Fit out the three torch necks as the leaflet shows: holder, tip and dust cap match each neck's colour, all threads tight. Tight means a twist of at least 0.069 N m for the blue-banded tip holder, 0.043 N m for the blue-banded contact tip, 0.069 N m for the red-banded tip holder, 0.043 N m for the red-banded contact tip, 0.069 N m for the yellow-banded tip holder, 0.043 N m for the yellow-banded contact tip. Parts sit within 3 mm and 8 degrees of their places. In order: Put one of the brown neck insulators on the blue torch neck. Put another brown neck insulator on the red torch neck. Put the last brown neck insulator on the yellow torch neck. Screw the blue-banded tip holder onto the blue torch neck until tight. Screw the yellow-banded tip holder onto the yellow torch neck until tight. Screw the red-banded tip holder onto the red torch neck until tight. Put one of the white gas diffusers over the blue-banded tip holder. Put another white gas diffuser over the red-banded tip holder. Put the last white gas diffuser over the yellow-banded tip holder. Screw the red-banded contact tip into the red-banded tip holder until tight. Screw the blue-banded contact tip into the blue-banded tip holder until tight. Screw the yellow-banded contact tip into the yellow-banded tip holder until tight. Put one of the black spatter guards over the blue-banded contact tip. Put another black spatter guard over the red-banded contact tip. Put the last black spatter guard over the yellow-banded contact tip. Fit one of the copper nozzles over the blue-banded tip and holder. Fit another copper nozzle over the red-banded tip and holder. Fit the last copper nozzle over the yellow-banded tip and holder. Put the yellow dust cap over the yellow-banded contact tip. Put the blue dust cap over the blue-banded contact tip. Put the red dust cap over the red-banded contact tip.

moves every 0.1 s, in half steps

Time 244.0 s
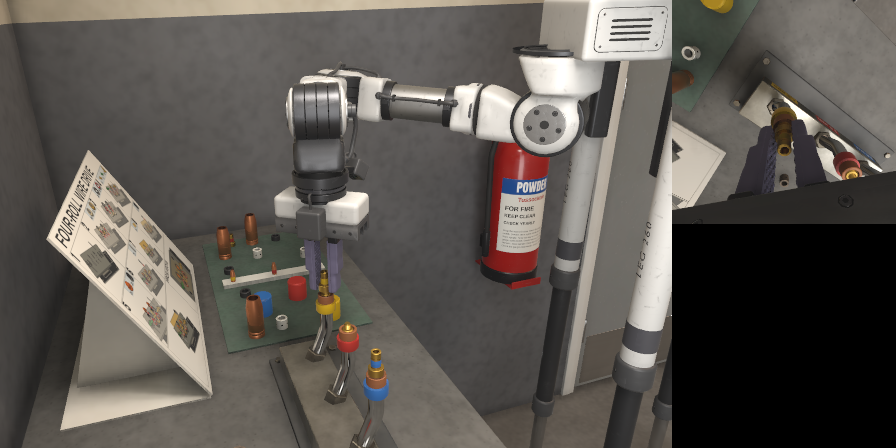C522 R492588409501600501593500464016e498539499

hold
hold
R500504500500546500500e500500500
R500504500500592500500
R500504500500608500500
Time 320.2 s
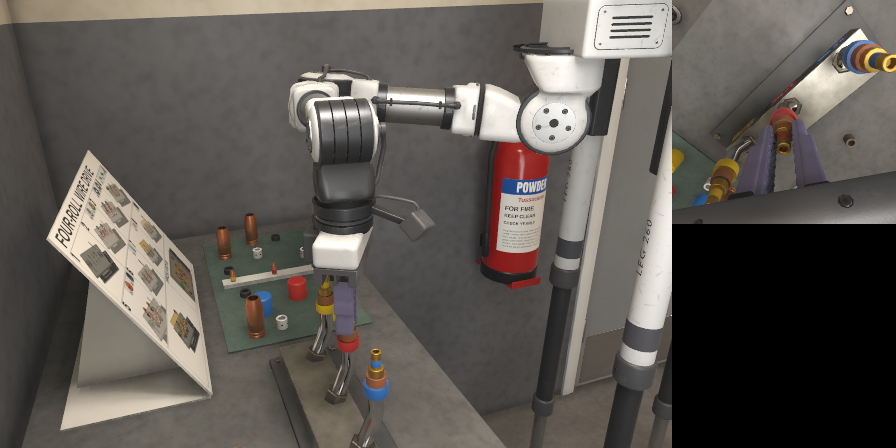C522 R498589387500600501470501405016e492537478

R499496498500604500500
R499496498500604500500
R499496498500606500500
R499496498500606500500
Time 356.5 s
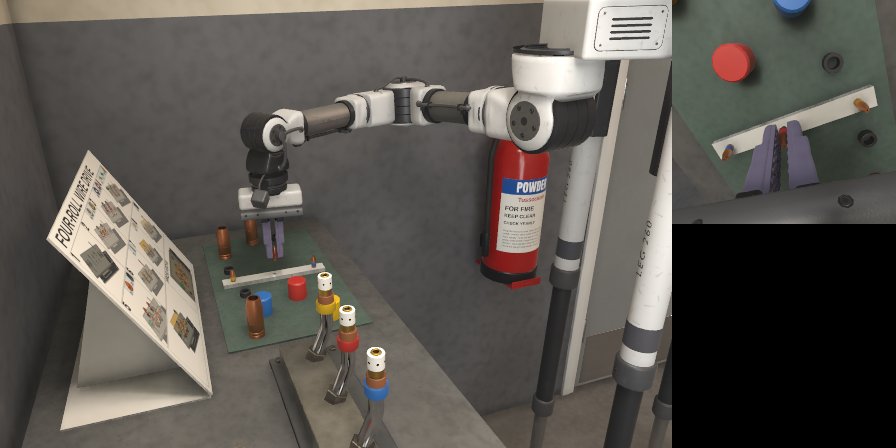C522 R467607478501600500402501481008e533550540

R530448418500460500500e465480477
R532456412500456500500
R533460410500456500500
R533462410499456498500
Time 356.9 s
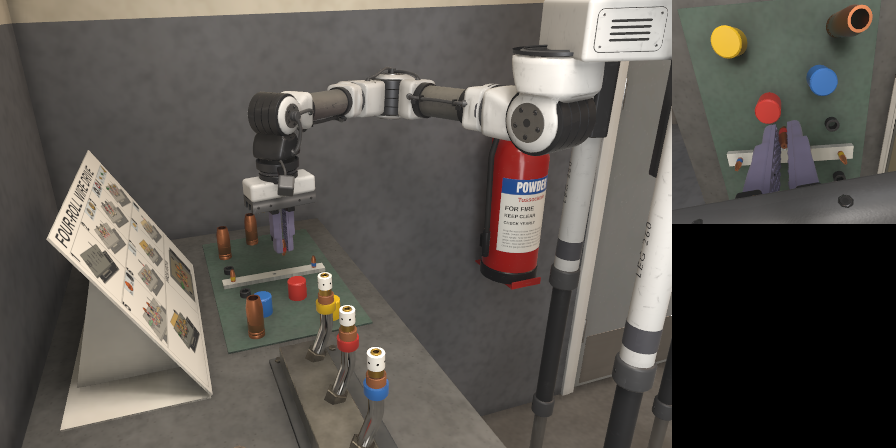C522 R473597459500600501413501451008e524545534

R533464410499454498500
R533464410500454500500
R533462410500456500500
R533464410500456500500
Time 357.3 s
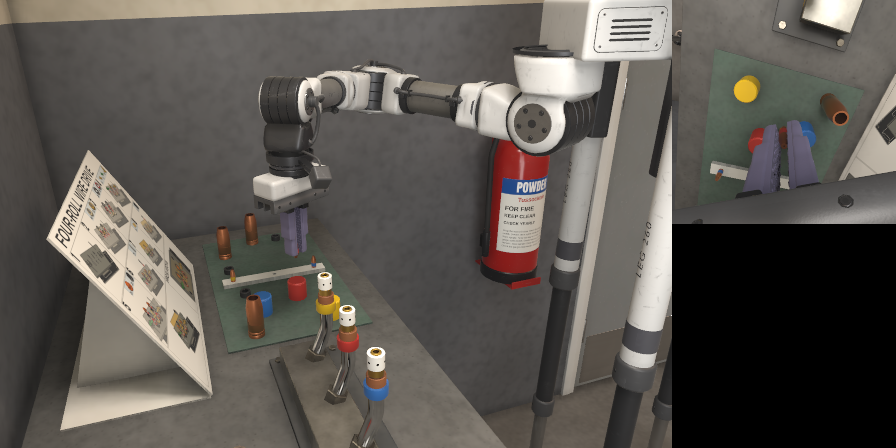C522 R480589439500600501434501425008e513540523

R533464410499456498500e450486431
R533464410499456498500e452490430
R532464408500454500500
R532464408500454500500
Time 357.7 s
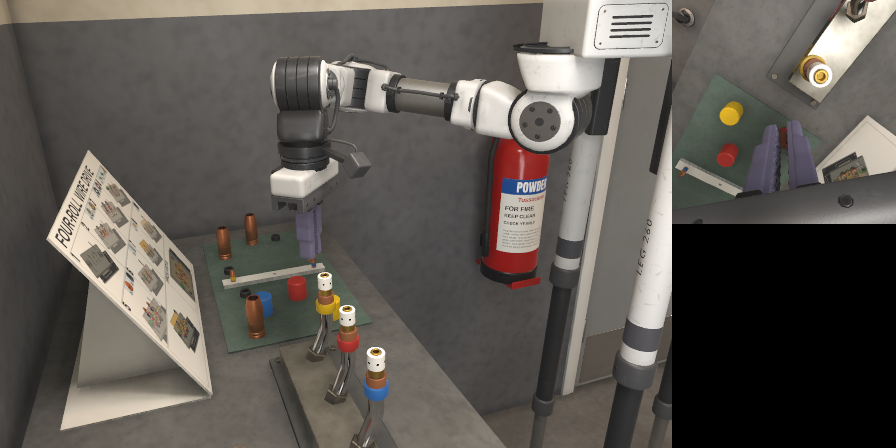C522 R487581419500600501463501407008e503536507

R533464410500456500500e468460418
R533466410499456498500e476446416
R535474409499456498500
R531488410498456501500
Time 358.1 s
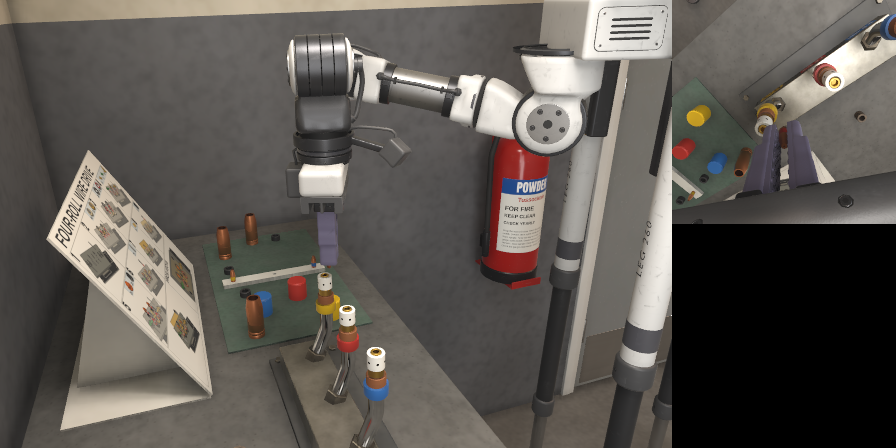C522 R495574399501600502496502400008e496528489

R527506421498456501500
R518524448500464500500
R509534476500476500500
R504524494497488499500
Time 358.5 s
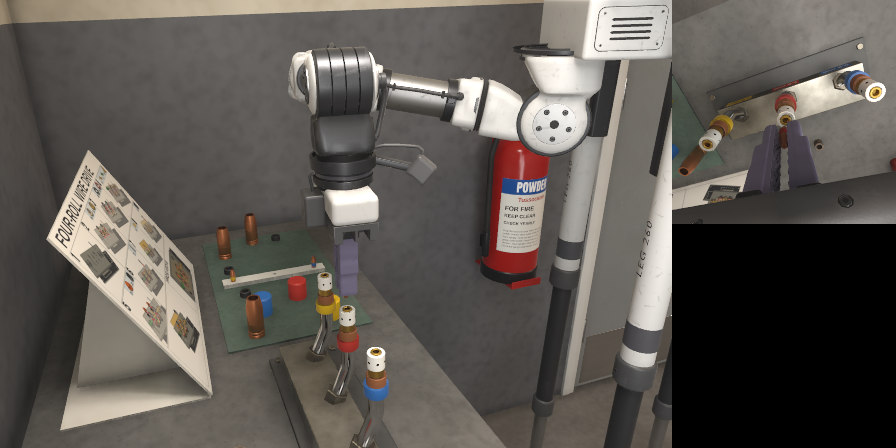C522 R499578387500600502523502403008e493530477

hold
R500500500
hold
hold
R500504500
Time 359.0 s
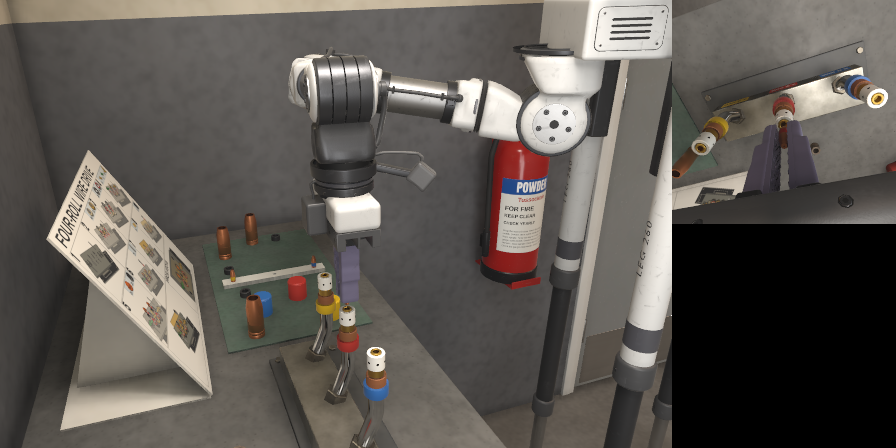C522 R499579387501600501524500403008e493531477

R500506500
R500506500
R500506500
R500508500
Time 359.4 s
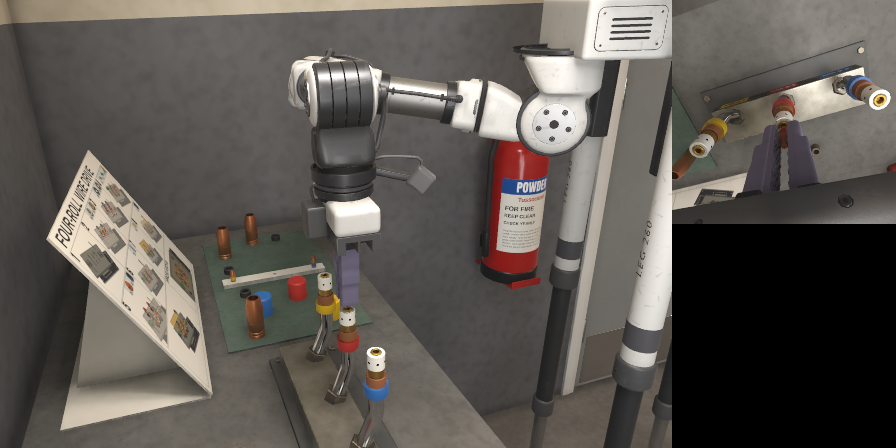C522 R499580387501600500524500403008e493532477

R500508500
hold
hold
R500504500500546500500
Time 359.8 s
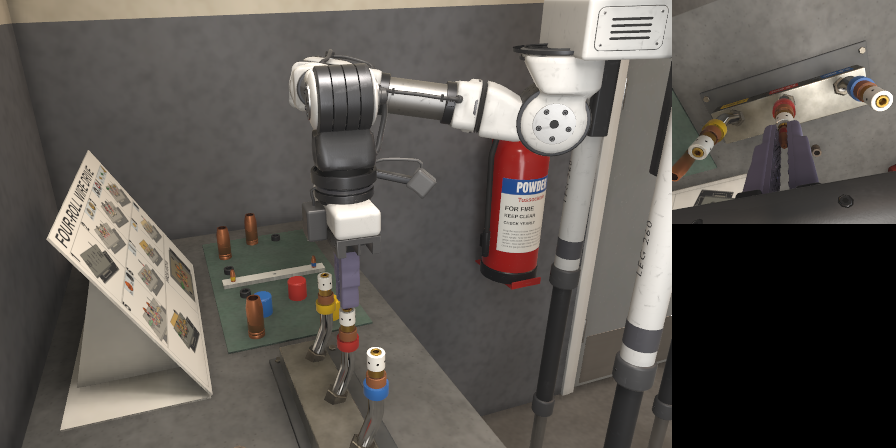C522 R499581387501600501524500403008e493532477

R500504500500592500500
R500504500500610500500
R500504500502612499500
R500504500502612499500
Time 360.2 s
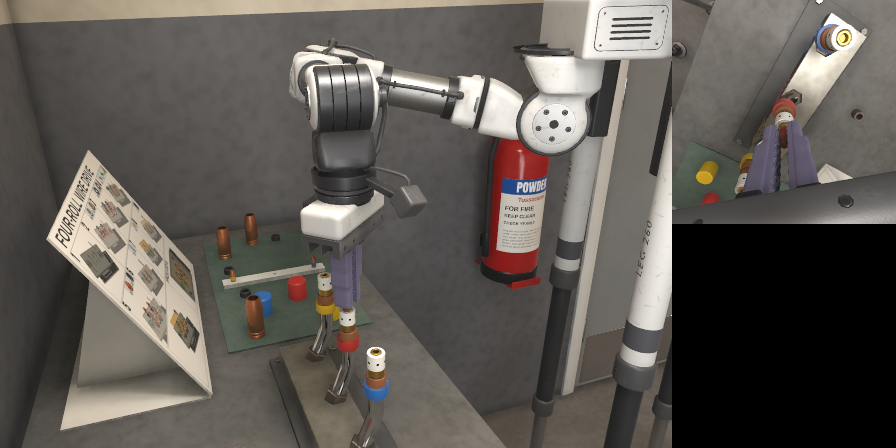C522 R499581387501600501443501418008e494528477

R500504500500612500500
R500502500500614500500
R501502502500614500500
R501502502500612500500
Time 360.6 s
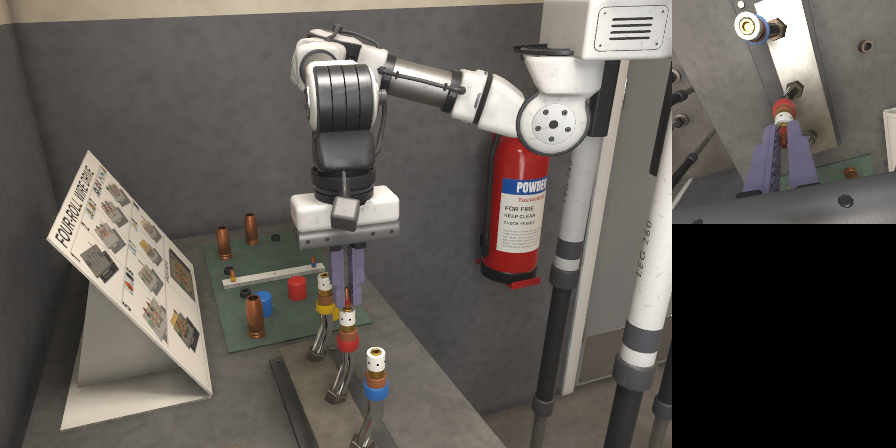C522 R499581387500600500401500487008e495522478

R501502502502612499500
R501502502502612499500
R501502502502612499500
R501502502500612500500e502496499
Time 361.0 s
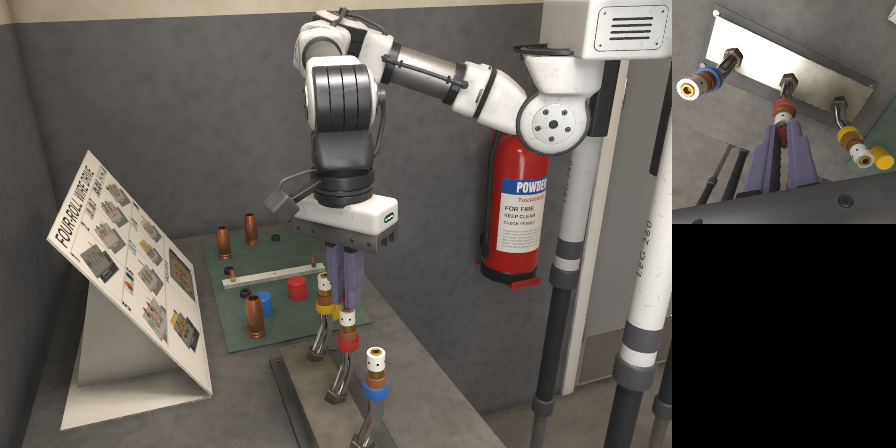C522 R498581387500600501424500565008e497515478

R503502501500612500500e499504498
R503502501502610499500e501496497
R503502501502610499500e498504496
R503502501500612500500
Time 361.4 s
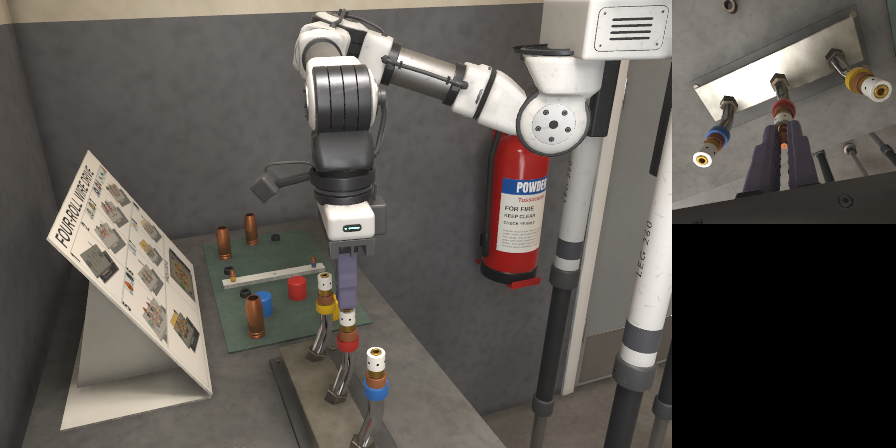C522 R498581387500600501497499600008e497516478

R503502501500612500500e500500500
R503502501502612499500e496508497
R502502499502612499500
R502502499500612500500
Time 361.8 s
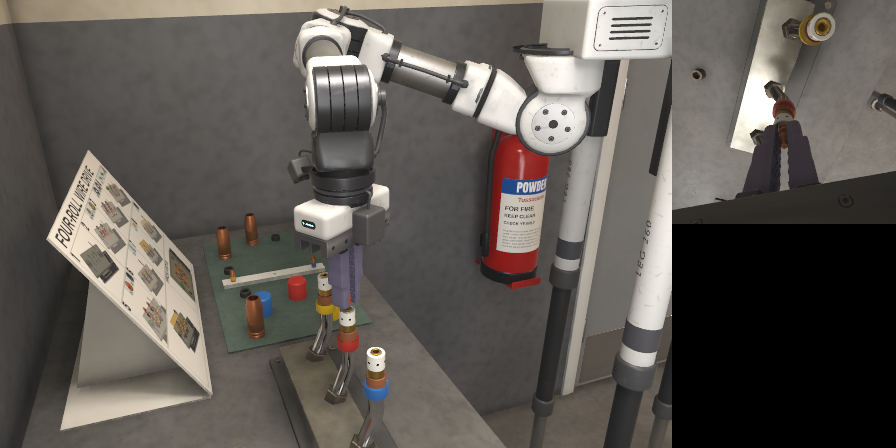C522 R498581387500600501573499569008e497515477

R502502499500604500508
R502502499500564500500
R502502499500522500500
hold
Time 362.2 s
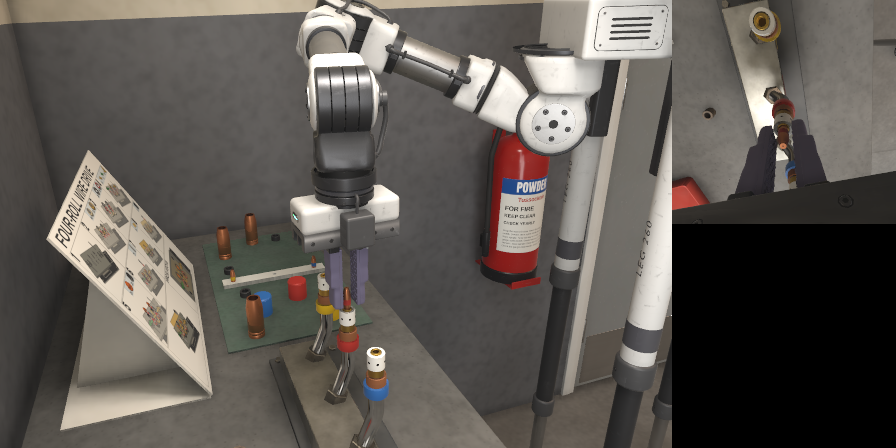C522 R499581387500600501593500536016e499510477

R499500498500500500500
hold
hold
hold
R500500500500454500500e492522502
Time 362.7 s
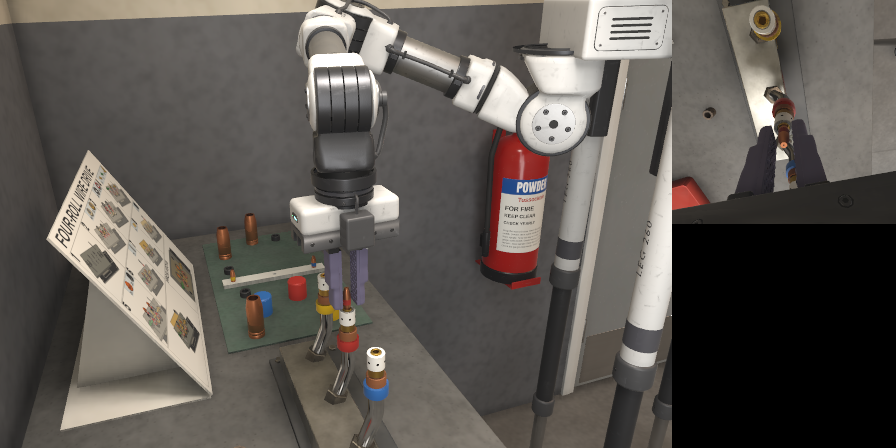C522 R499581387500600501592500539016e499510477

R500500500500408500500
R500500500499390498500
R500500500500390500500
R500500500500390500500
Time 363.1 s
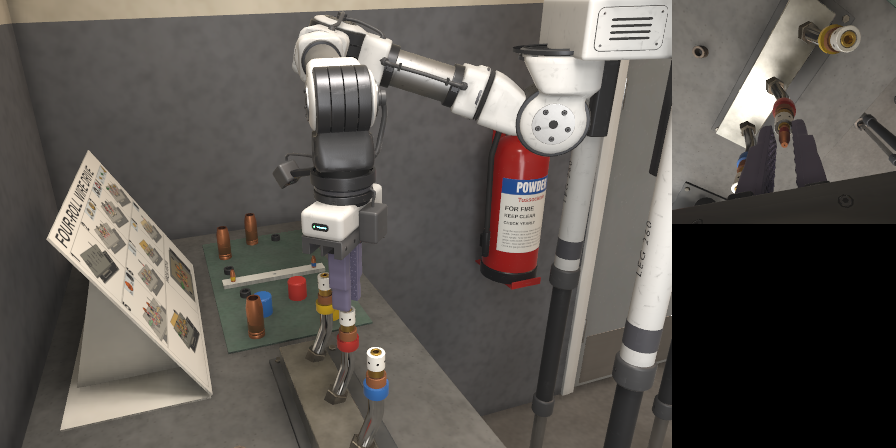C522 R499581387500600501535499594016e497517478

R500500500500390500500e489536501
R500500500500390500500
R500500500500388500500
R500500500500388500500
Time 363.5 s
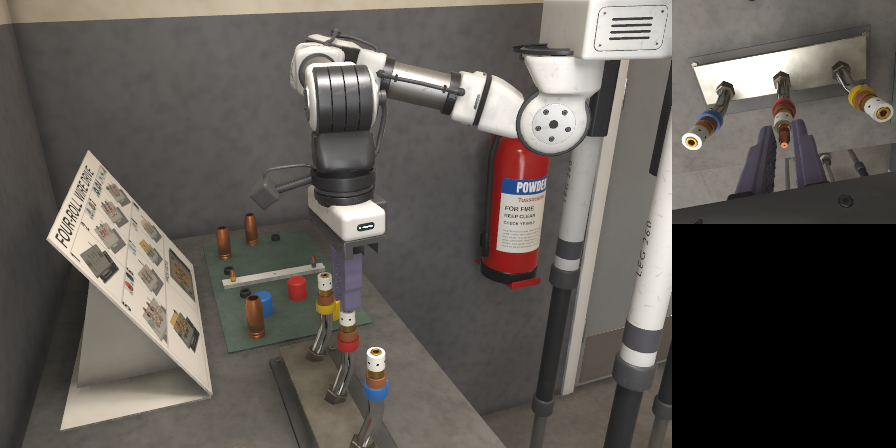C522 R499581387500600501454499589016e495524478

R500500500500390500500
R500500500500390500500
R500500500500390500500e495528498
R500500500500390500500
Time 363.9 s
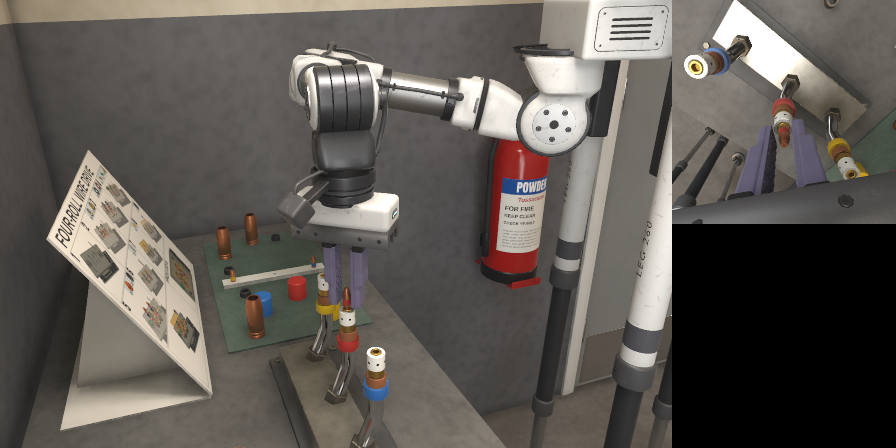C522 R499581387500600501407500536016e494529477

R500500500500390500500
R500500500500390500500
R500500500500390500500
R500500500500388500500
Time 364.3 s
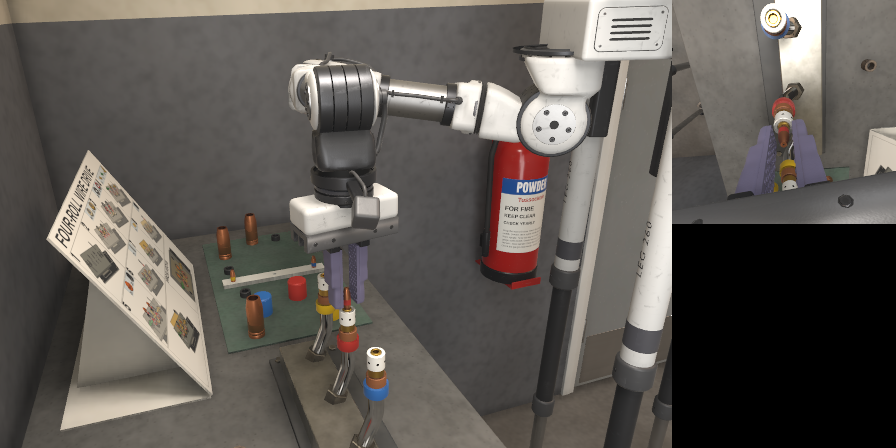C522 R499581387500600501416500447016e493533477

R500500500500388500500e496524497
R500500500500390500500
R500502500502390499500
R500502500502390499500e502484499
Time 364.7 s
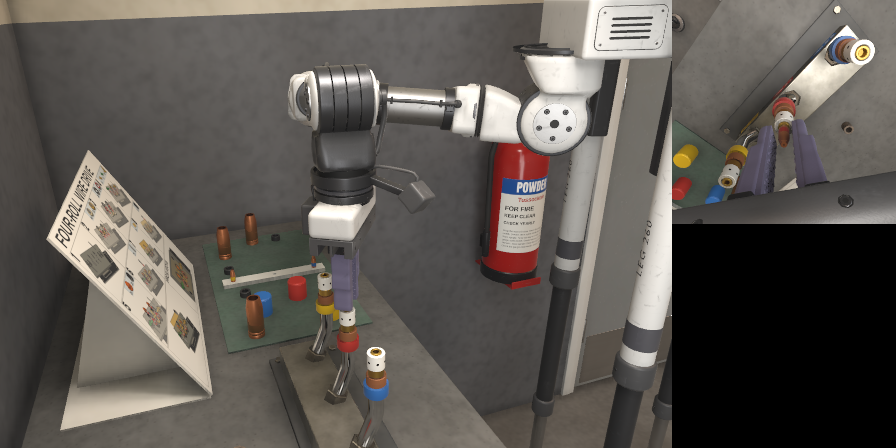C522 R499581387500600501473501404016e492537476

R500500500500390500500
R500498500500390500500
R500500500499390498500
R499500498500390500500
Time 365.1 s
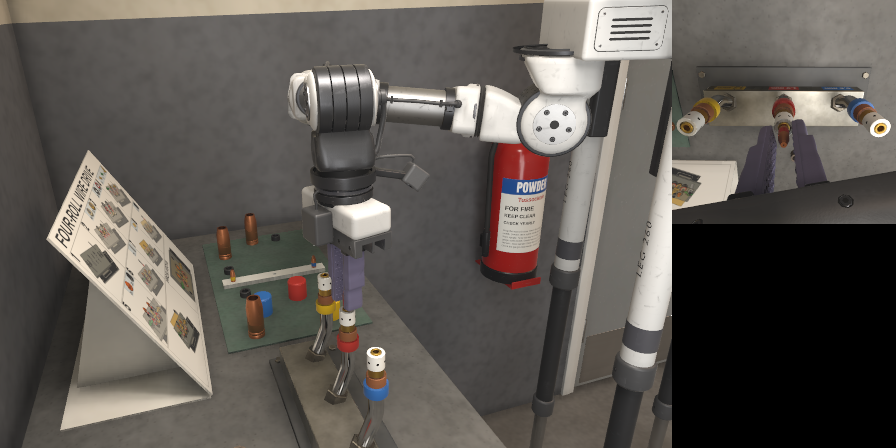C522 R499581387501600501561500421016e492537477

R500500500500388500500
R500500500500388500500
R500500500500398500500
R500500500500436500500
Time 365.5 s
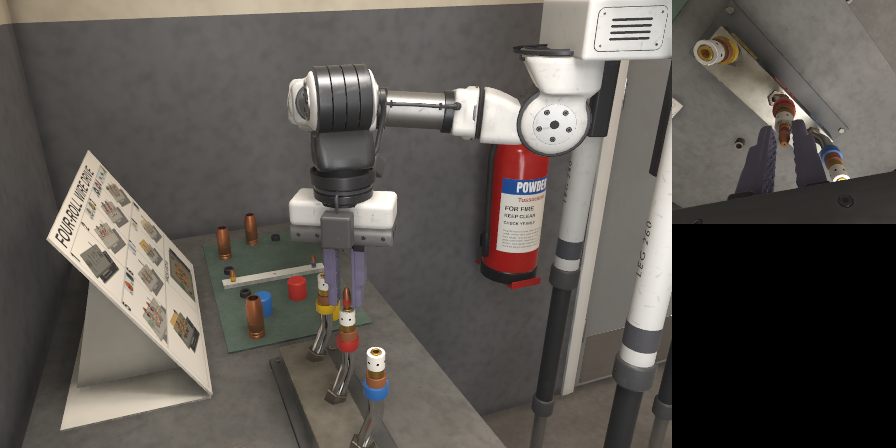C522 R499581387501600501599500485016e492539476

R500500500500476500500
hold
R500500500500502500493
hold
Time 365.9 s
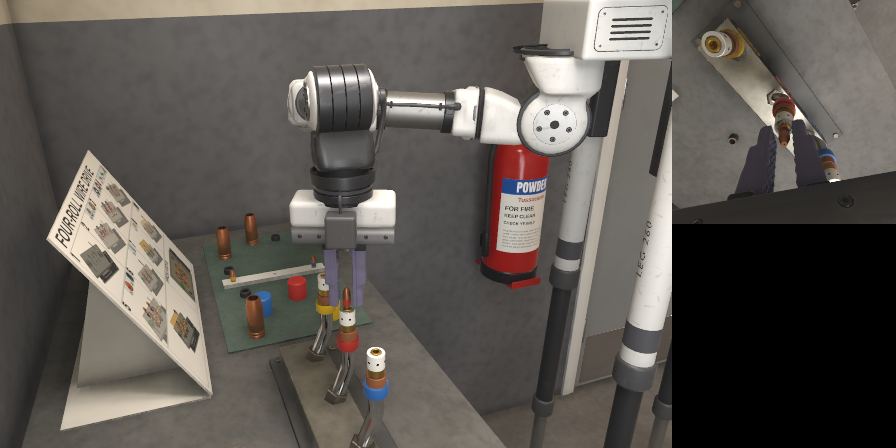C522 R499581387501600501599500489016e492539476

hold
hold
R500500500500500500496
hold
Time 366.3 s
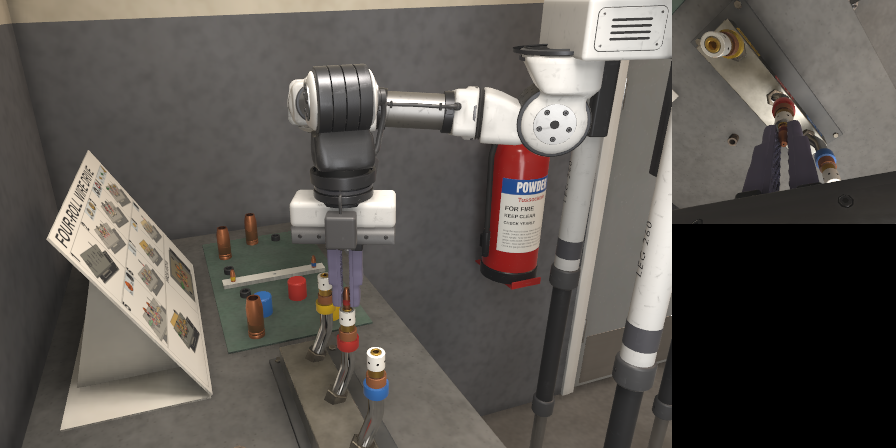C522 R499581387501600501599500489008e492539476

R500500500500500500497
R500500500500500500497
R500500500500500500497
R500500500500500500497
hold
R500500500500506500500
R500500500500546500497e503476505
R500500500500588500500e505454506
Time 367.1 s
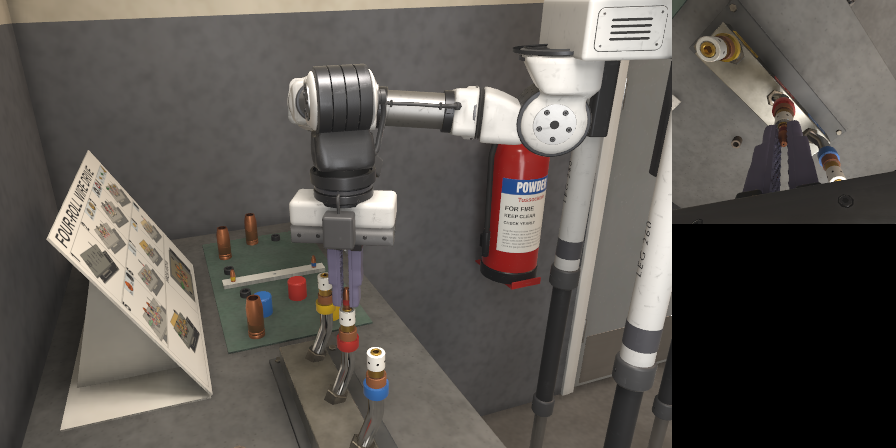C522 R499581387501600501597500475008e492537476

R500500500500606500497
R500500500502610499500
R500500500502610499500
R500500500500610500500
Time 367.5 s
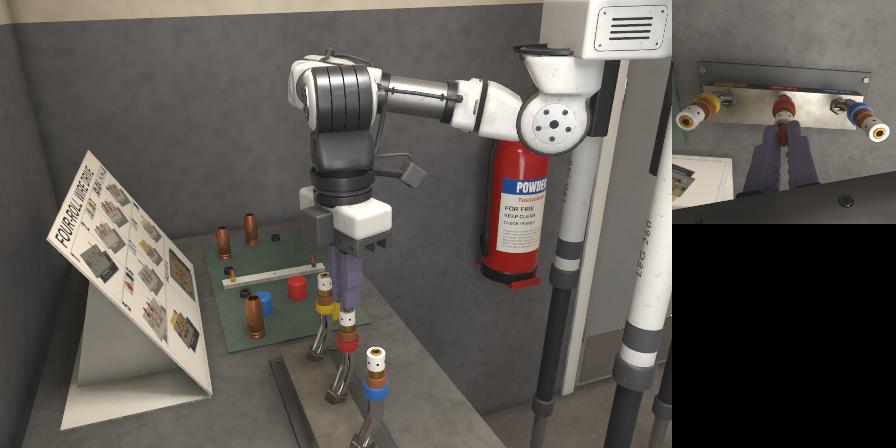C522 R499581387501600501549501413008e493531477

R500500500500610500500
R500500500500610500500
R500500500501610502500
R502500499501610502500
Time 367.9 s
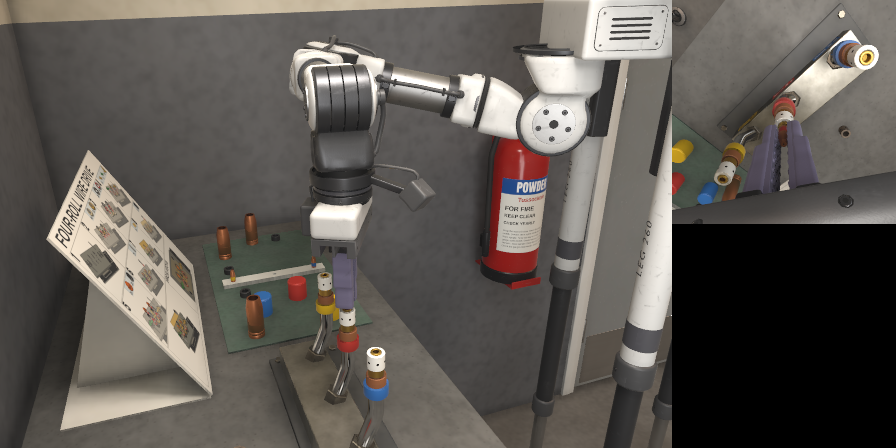C522 R498581387501600501479501402008e494526478

R502500499500610500500e504486503
R502500499500612500500
R500500500500612500500
R500500500500610500500
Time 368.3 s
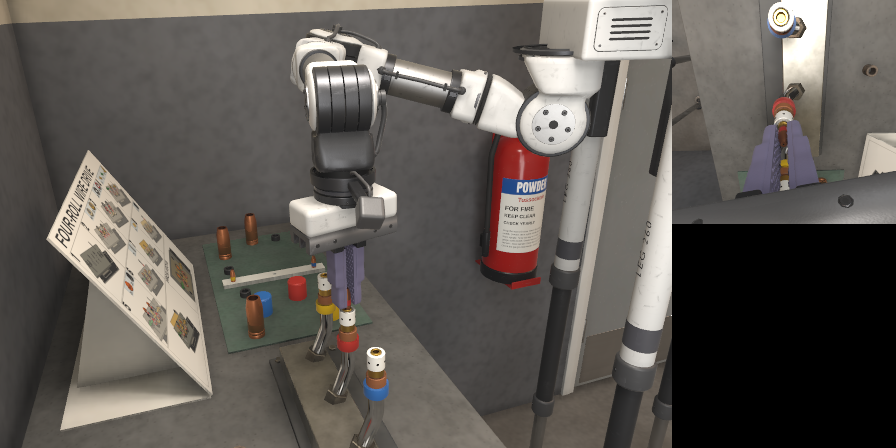C522 R499581387501600501409501460008e495521478

R500500500500610500500
R500500500501610502500
R500500500501610502500e507476497
R500500500500610500500e504490498
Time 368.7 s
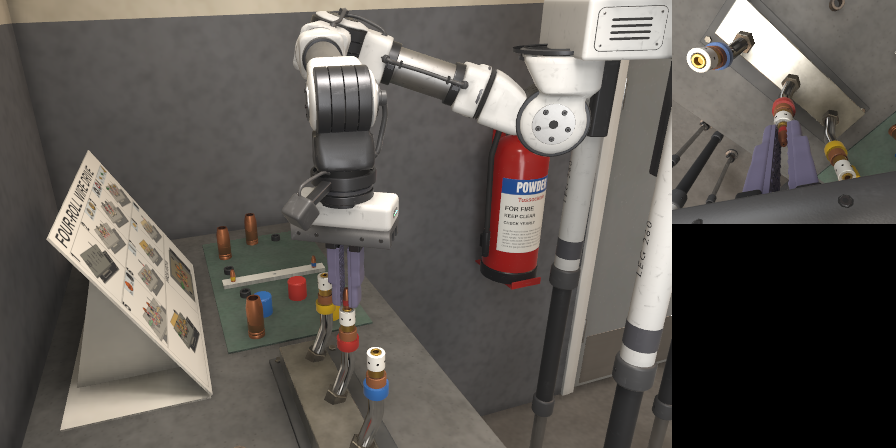C522 R499581387500600501405500530008e497515477

R499500498500610500500e497508499
R499500498500612500500e496510502
R500500500501612502500
R500500500501610502500e499502498
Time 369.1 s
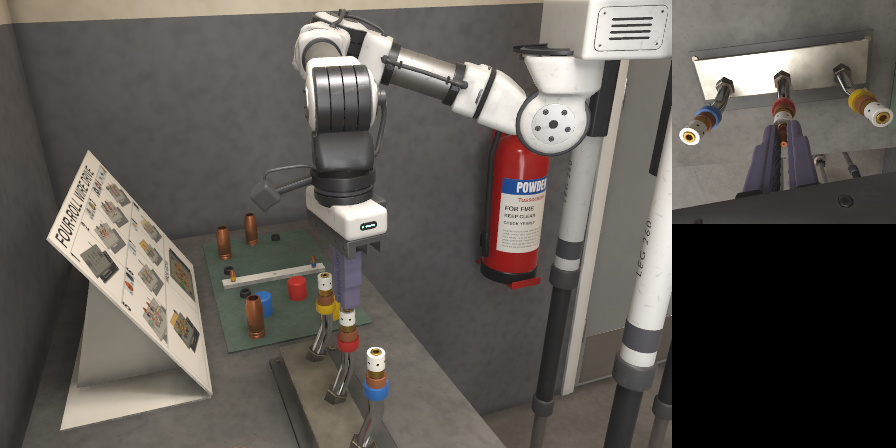C522 R499581387501600501468499595008e497515477

R500500500500610500500e497508499
R500500500500610500500e500498500
R500500500500610500500e498506501
R500500500500610500500
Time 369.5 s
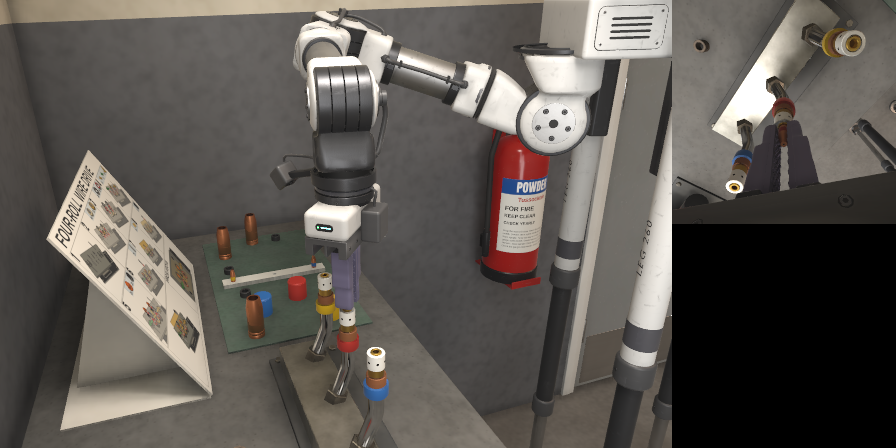C522 R499581387500600501548499588008e497516478

R498500501500612500500
R500500500503604501510e509472496
R500500500503564501508
R501500502500522500500
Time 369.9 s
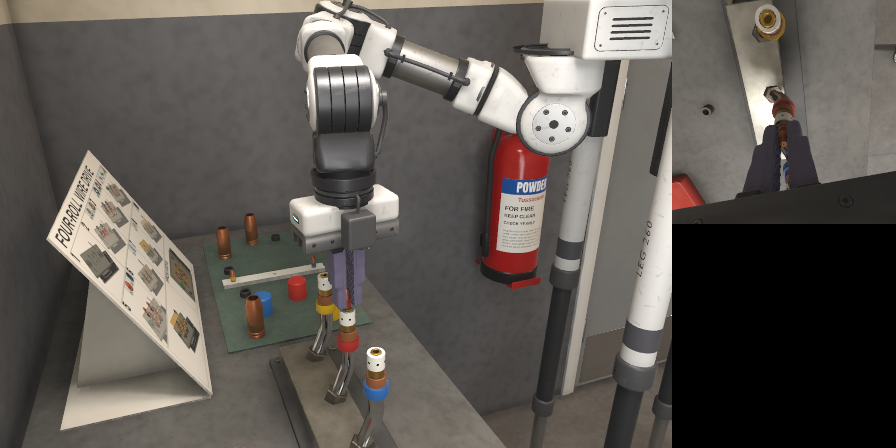C522 R499581387500600501593499537008e498512477

hold
R500500500500500500500
hold
hold
